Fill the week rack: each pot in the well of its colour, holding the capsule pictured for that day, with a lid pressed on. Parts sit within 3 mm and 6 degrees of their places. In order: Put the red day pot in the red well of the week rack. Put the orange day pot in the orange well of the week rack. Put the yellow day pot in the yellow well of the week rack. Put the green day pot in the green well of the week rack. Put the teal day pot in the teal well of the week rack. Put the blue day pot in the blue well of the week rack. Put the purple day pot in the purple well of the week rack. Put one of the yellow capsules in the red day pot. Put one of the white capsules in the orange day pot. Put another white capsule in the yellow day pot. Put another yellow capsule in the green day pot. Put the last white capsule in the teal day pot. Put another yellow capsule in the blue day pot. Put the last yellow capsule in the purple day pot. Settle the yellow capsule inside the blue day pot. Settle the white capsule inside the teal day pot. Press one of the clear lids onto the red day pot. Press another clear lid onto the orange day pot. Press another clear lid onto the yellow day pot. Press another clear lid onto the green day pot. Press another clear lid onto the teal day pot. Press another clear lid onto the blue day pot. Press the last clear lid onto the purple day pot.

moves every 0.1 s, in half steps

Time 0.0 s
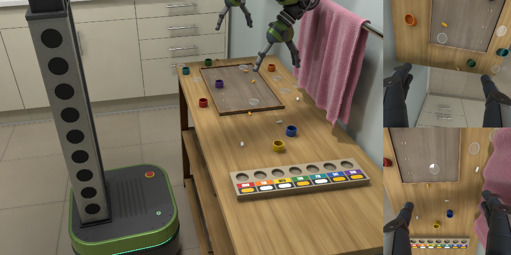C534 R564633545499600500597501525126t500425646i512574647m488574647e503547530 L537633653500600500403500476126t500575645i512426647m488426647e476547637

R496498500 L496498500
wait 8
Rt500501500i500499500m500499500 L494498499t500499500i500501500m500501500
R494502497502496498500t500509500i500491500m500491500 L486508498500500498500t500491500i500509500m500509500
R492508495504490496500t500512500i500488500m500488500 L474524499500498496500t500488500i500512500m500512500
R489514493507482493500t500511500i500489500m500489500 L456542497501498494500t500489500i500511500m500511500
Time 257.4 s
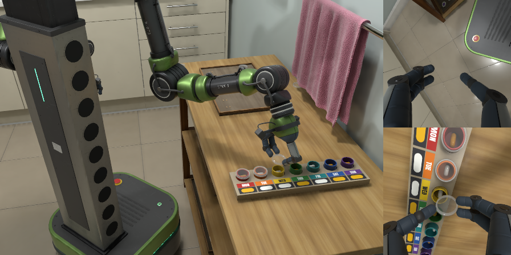C534 R553666455499600503452497587033t500473630i512523631m488523630e475631515 L380698613515594531458535416049t500534646i512467647m488467647e342614538

hold
hold
hold
hold
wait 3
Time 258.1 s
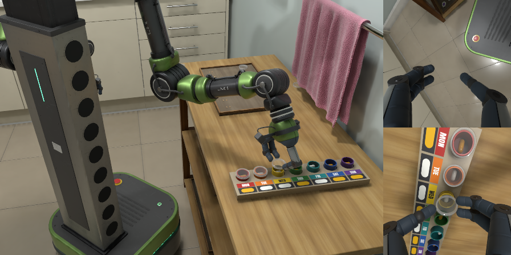C534 R552666452499600502452498588033t500473630i512523631m488523630e475631514 L380698613515594531458535416049t500534646i512467647m488467647e342614538

R500498502
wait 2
R500510502494500497500
R502520502490500496500
R499526504490500496500
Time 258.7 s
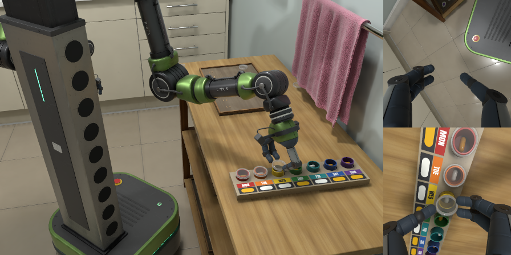C534 R553668452500600499452501588033t500473630i512523631m488523630e474631515 L380698613515594531458535416049t500534646i512467647m488467647e342614538

R499522504
R500516502
R500512502
R500510502
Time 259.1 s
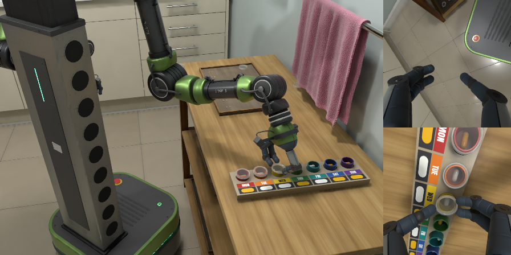C534 R553671453501600497452503588033t500473630i512523631m488523630e473632516 L380698613515594531458535416049t500534646i512467647m488467647e342614538

R498508502
Rt500501500
Rt500499500i500501500m500501500
R500500500t500497500i500503500m500503500
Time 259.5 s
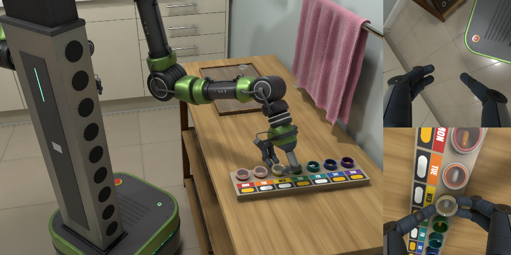C534 R553672453501600497452503588033t500473630i512523631m488523630e473632516 L380698613515594531458535416049t500534646i512467647m488467647e342614538

R500496500t500496500i500504500m500504500
R500486500t500496500i500505500m500505500
R498478502t500499500i500505500m500505500
R498480502
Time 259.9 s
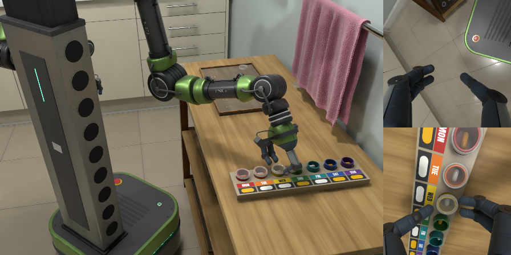C534 R553670453501600497452503588043t500469630i512529631m488529630e473632516 L380698613515594531458535416049t500534646i512467647m488467647e342614538

hold
hold
hold
hold
R501496496508500503500t500509500i500491500m500492500
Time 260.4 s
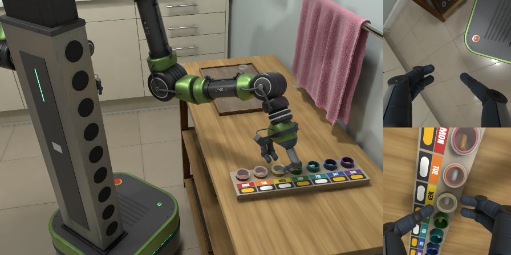C534 R553669453501600497452503588043t500469630i512530631m488530630e473632516 L380698613515594531458535416049t500534646i512467647m488467647e342614538

R501494494515500507500t500502499i500499499m500499500
R501496492515500507500t500507497i500495498m500495499
R501498496511500506500t500505500i500495500m500495500
Rt500504501i500496501m500496501
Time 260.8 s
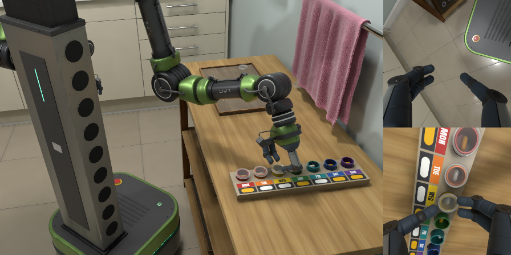C534 R553669452498600504452495587031t500476628i512524630m488524630e476631513 L380698613515594531458535416049t500534646i512467647m488467647e342614538

R500498500t500503502i500496501m500496501
Rt500504500i500495500m500495500
Rt500505500i500495500m500495500
Rt500505500i500495500m500495500
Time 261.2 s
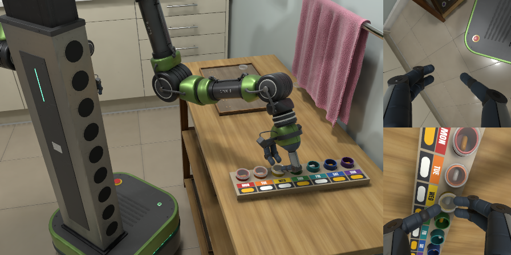C534 R553669452497600505452494587019t500482629i512518631m488518631e477631512 L380698613515594531458535416049t500534646i512467647m488467647e342614538

Rt500505500i500495500m500495500
Rt500505500i500495500m500495500
Rt500505500i500495500m500495500
Rt500501500i500499500m500499500
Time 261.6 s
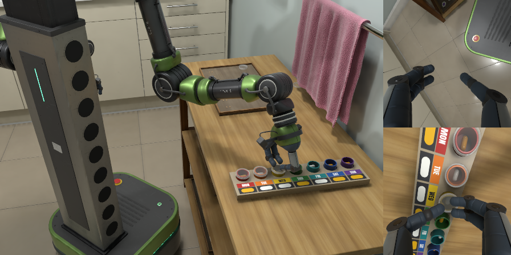C534 R553669452497600505452494587009t500487629i512513631m488513631e477631512 L380698613515594531458535416049t500534646i512467647m488467647e342614538

Rt500506497i500495498m500495498
Rt500501500i500498500m500497500
Rt500504498i500497499m500497499
Rt500499501i500501501m500501501
Ri500501501m500500501
R498500502i500499501
R498504502t500499501i500499500m500499500
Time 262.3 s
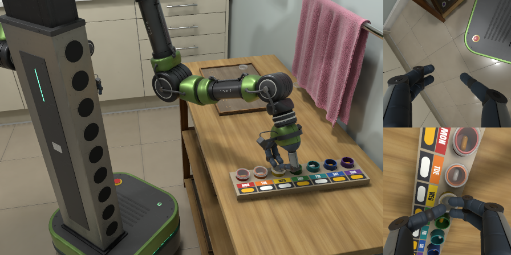C534 R553669452497600505452494587004t500490629i512511631m488510631e477631512 L380698613515594531458535416049t500534646i512467647m488467647e342614538

R498508502
R500508502
R500508502
hold
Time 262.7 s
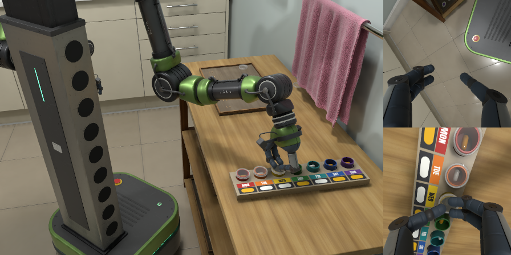C534 R553670452497600505452495587003t500490629i512510630m488510631e477631512 L380698613515594531458535416049t500534646i512467647m488467647e342614538

R498506502
hold
R498500502t500499502
R498496502t500494502i500504500m500505500
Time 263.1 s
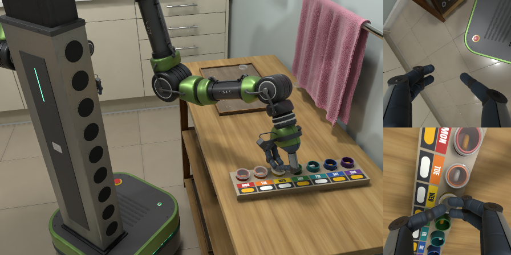C534 R553670452498600505452495587002t500490628i512510630m488510631e477631512 L380698613515594531458535416049t500534646i512467647m488467647e342614538

R498490502t500486502i500510500m500510500
R500488502t500491502i500504500m500504500
R500488502t500485501i500509500m500509500
R500488502t500486499i500514500m500514500
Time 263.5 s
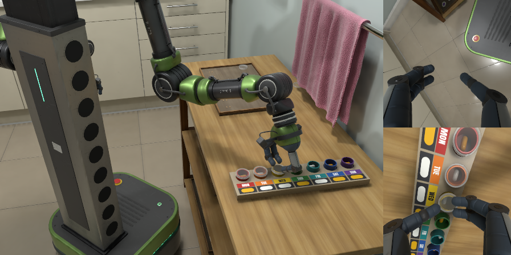C534 R553669452497600505452494587021t500478631i512517630m488517631e477631512 L380698613515594531458535416049t500534646i512467647m488467647e342614538

Rt500490499
Rt500496499
hold
hold
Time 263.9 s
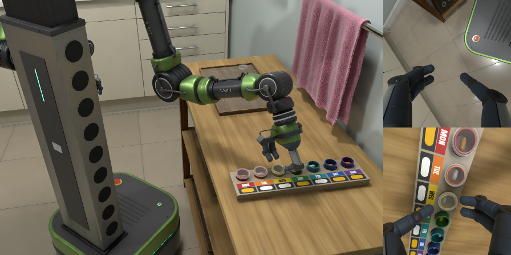C534 R553668452497600505452494587044t500469629i512529631m488530631e477631512 L380698613515594531458535416049t500534646i512467647m488467647e342614538

hold
R498492502t500498501i500503501m500503501
R495488507498500498500t500496503i500504503m500504503
R488484526496500497500t500492508i500507508m500508508
R480486549494500497500t500495505i500505505m500505505
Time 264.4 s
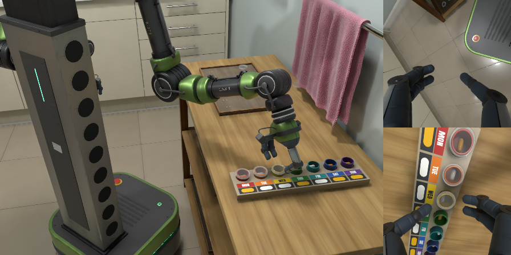C534 R552666453498600504452495587056t500463635i512536636m488536636e476631513 L380698613515594531458535416049t500534646i512467647m488467647e342614538

R473486568492500497500t500493511i500509511m500509511
R467488580492500497500t500496505i500504505m500503505
R466492582494500497500t500492507i500507507m500507507
R467500576496500497500t500495504i500504504m500504504
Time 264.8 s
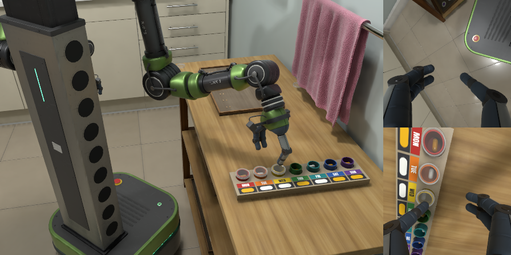C534 R548665465500600500452500588072t500455643i512544644m488544645e468633520 L380698614515594531458535416049t500534646i512467647m488467647e341614538

R477512555
R485520532
R494522513
R497518504
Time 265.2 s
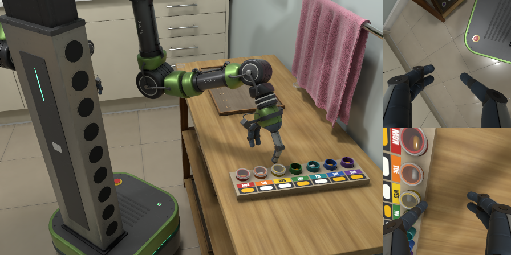C534 R545668470500600500452500588076t500453645i512546646m488546647e463633523 L380698614515594531458535416049t500534646i512467647m488467647e341614538

R500510498
R501504494
R501498492
R501496492
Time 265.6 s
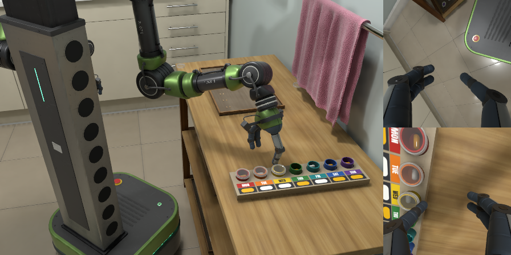C534 R546668469500600500452500588076t500453645i512546647m488546647e463633523 L380698614515594531458535416049t500534646i512467647m488467647e342614538

R501494492
R501494494t500499500
hold
R498494502
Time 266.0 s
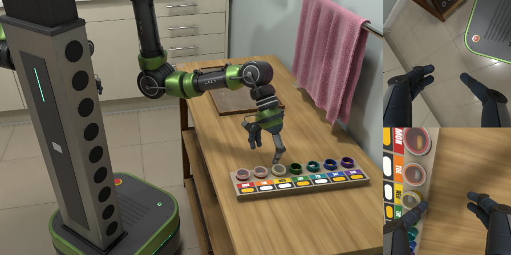C534 R546668469500600500452500588074t500455645i512546647m488546647e464633523 L380698614515594531458535416049t500534646i512467647m488467647e342614538

R494482523t500497500
R491468543
R501464531
R514470500t500500501
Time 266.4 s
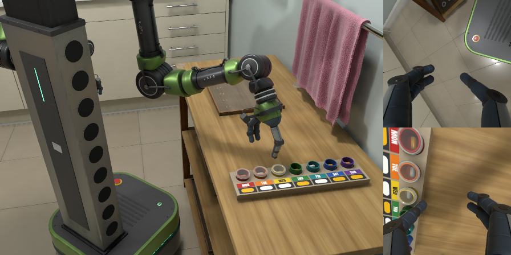C534 R545664473500600500452500588077t500452645i512546647m488546647e462633524 L380698613515594531458535416049t500534646i512467647m488467647e342614538

R528480468t500501500
R532492455t500501500
R524496463
R514498478
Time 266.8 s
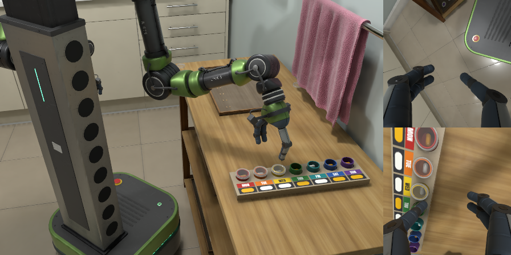C534 R549662468500600500452500588076t500453645i512546647m488546647e468633520 L380698613515594531458535416049t500534646i512467647m488467647e342614538

hold
hold
hold
R500500514500496500500t500504497i500496497m500496497
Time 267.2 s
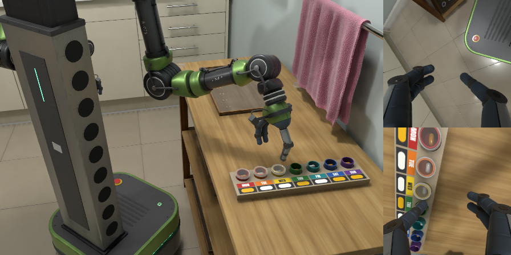C534 R550662466500600500452500588076t500453645i512546647m488546647e469633520 L380698614515594531458535416049t500534646i512467647m488467647e342614538

R499498532500492500500t500512487i500488487m500488487
R500498561500484500500t500513485i500487485m500487485
R498498587500478500500t500511488i500489488m500489488
R499498617500470500500t500501500i500500499m500500499
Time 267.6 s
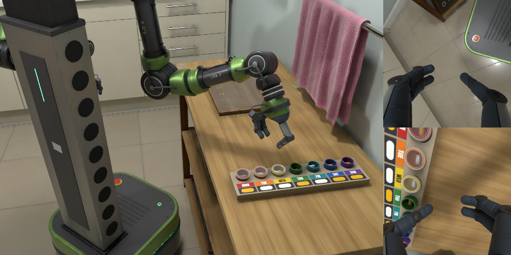C534 R550662473500600500446500584047t500467631i512531632m488531632e466633522 L380698613515594531458535416049t500534646i512467647m488467647e342614538

R497500639500462500500t500506498i500497499m500496499
R499500652500456500500t500499500i500501500m500501500
R498502658500454500500t500506496i500496497m500496497
R498502660500452500500t500509495i500493497m500493497
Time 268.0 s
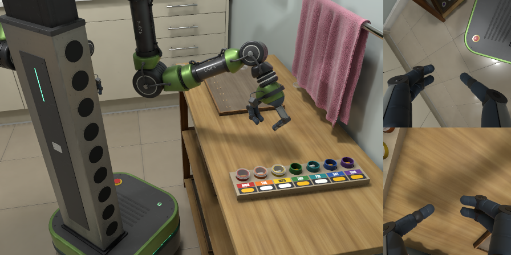C534 R550662498500600499428501569041t500471630i512529631m488529631e459634526 L380698614515594531458535416049t500534646i512467647m488467647e341614538

R496500663502450500500t500516491i500487494m500488494
R496498663502448500500t500497500i500501500m500501500
R493498665502446500500t500492503
R495498665502446500500
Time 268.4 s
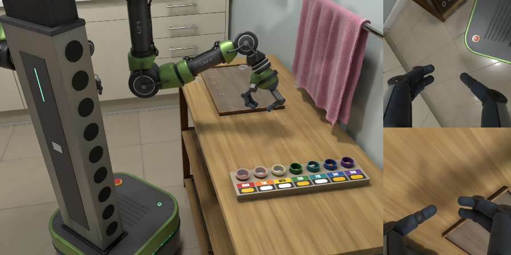C534 R550662522500600498412501547038t500472628i512527630m488527630e453634525 L380698614515594531458535416049t500534646i512467647m488467647e341614538

R495498665502446502500i500503501
R496500663504446503500
R496500663504448503500
R496502663504448501500
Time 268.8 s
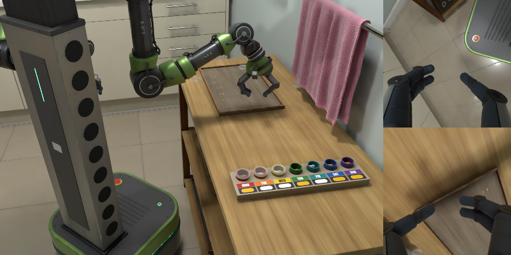C534 R549662547499600498402500521041t500470629i512529631m488529631e455634525 L380698614515594531458534416049t500534646i512467647m488467647e341614538

R496500663502450500500
R496502663502452500500
R498500664502454500500
R498502664502456502500
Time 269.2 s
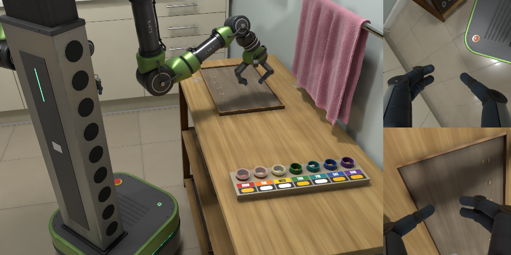C534 R549663568500600498400499499041t500470629i512529631m488529631e461634528 L380698614515594531458534416049t500534646i512467647m488467647e341614538

R499502664504458503500
R499504664504460503500
R498504662504462501500
R498506662502464500500
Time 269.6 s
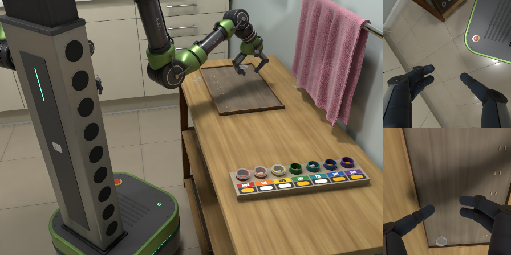C534 R549663593499600498402498478041t500470629i512529631m488529631e470632536 L380698614515594531458534416049t500534646i512467647m488467647e341614538

R498508664502466500500
R496514663502468500500
R496518659502470500500
R495524643502474500500
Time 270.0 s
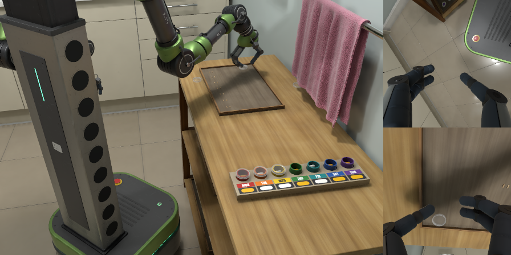C534 R549666621498600498409498460041t500470629i512529631m488529631e478628549 L380698614515594531458534416049t500534646i512467647m488467647e341614538

R496526623502480500500
R499526595502484500500
R499520571
R499514542502494500500
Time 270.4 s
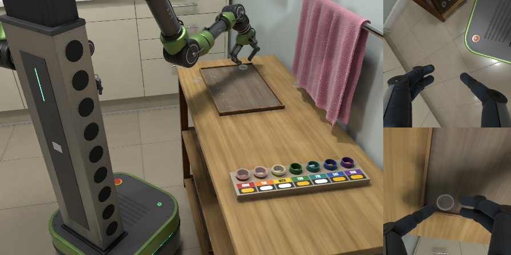C534 R548670636498600498412497452041t500470629i512529631m488529631e483624559 L380698614515594531458534416049t500534646i512467647m488467647e341614538

hold
hold
hold
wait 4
R499498496
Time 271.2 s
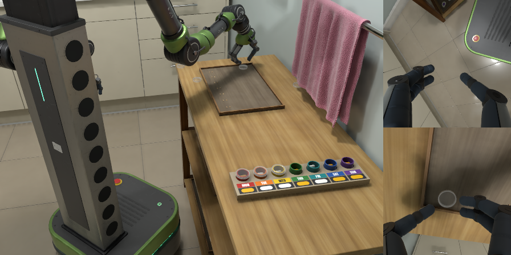C534 R548671638498600499413498451041t500470629i512529631m488529631e483623561 L380698614515594531458534416049t500534646i512467647m488467647e342614538

hold
hold
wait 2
R500512498500494500500
R502526498500490500500
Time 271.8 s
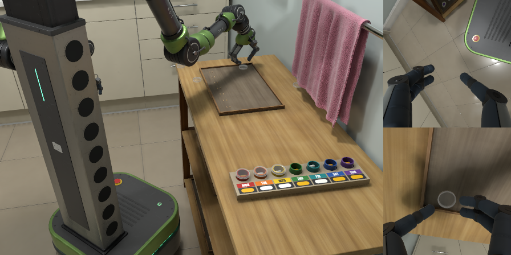C534 R548671637498600499413498451041t500470629i512529631m488529631e483623560 L380698614515594531458534416049t500534646i512467647m488467647e342614538

R500538498
R500538498
R500530498
R500520498
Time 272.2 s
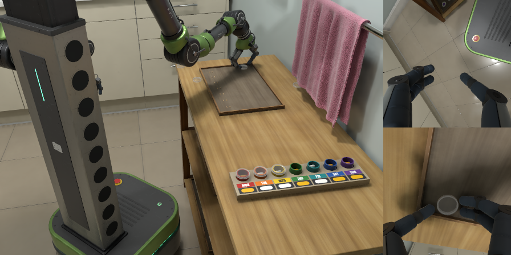C534 R549677637498600498415497448041t500470629i512529631m488529631e483624560 L380698614515594531458534416049t500534646i512467647m488467647e342614538

R500512500
hold
Rt500499501
hold
Rt500498502
Rt500503501i500495500m500495500
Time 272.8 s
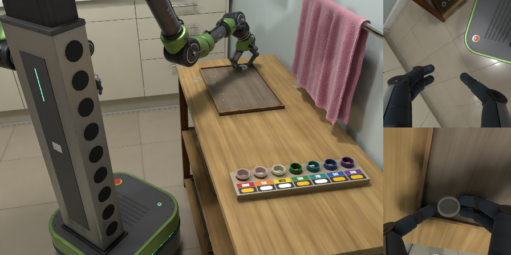C534 R549677637499600499415498448040t500472628i512529631m488529631e483624560 L379698614515594531458534416049t500534646i512467647m488467647e342614538

Rt500504501
Ri500495500m500495500
Rt500501501i500495500m500498500
R495504495t500499501i500500499m500499500
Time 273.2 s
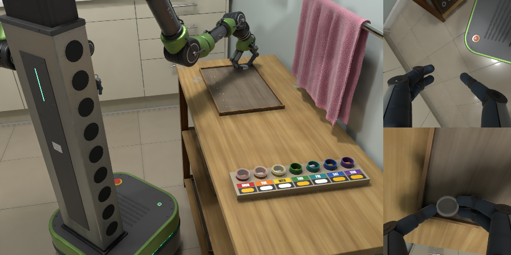C534 R549677637499600499415499448033t500474629i512524631m488525631e483623560 L380698614515594531458534416049t500534646i512467647m488467647e342614538

R495502495i500501500
hold
R496500497
R496496497t500501500
R498492498
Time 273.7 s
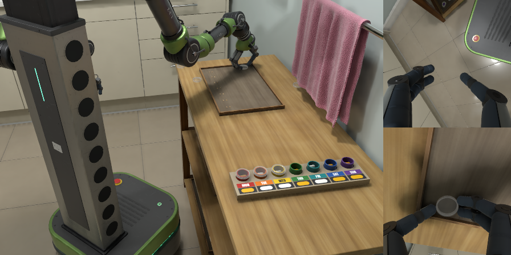C534 R549677637498600499415498448035t500473629i512525631m488525631e483624560 L380698614515594531458534416049t500534646i512467647m488467647e342614538

R498482498
R498472498
R499460492i500499500
R499450480500502500500
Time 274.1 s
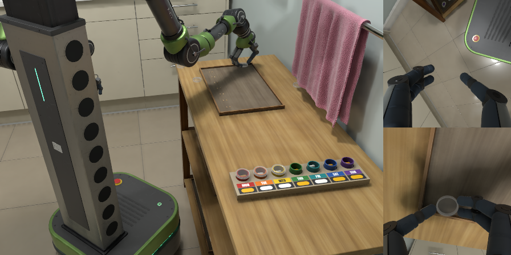C534 R549673637498600499415498448034t500473629i512524631m488525631e483624560 L380698614515594531458534416049t500534646i512467647m488467647e342614538

R503444458500506500500
R506446428500510500500
R509456398500516500500
R511470370500520500500
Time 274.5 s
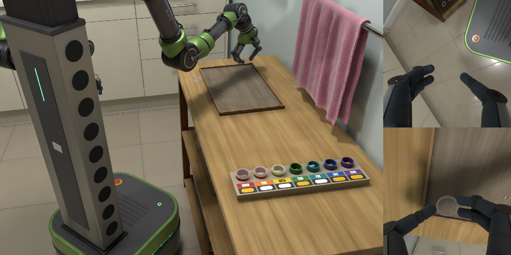C534 R550666628498600499413498451034t500473629i512524631m488525631e482626555 L380698614515594531458534416049t500534646i512467647m488467647e342614538

R514480352500524500500
R514486342500526500500
R514490338500528500500
R514492338500530500500
